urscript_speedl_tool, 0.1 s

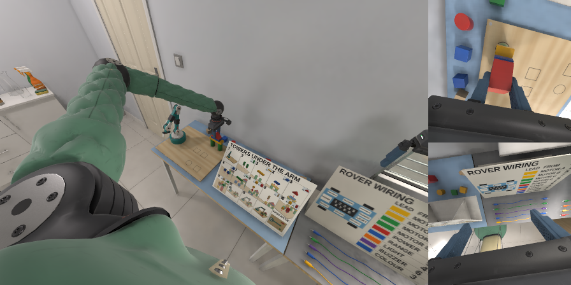R 570 354 239, 0 100 0, 84 0 -55, 110. L 12 658 744, 0 100 0, -63 0 -78, 34. Base. Head 33 44. Camera 1511, 0 70 71, 100 0 0

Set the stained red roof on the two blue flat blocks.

speedl(in_tool([0.000, 0.000, 0.000, 0.00, 0.00, 0.00]), a=5) # right
rq_move(0) # right
speedl(in_tool([0.000, 0.000, 0.000, -0.02, 0.02, 0.00]), a=5) # left
rq_move(134) # left
set_base([0.000, 0.000, 0.00])
set_head([0.00, 0.00])
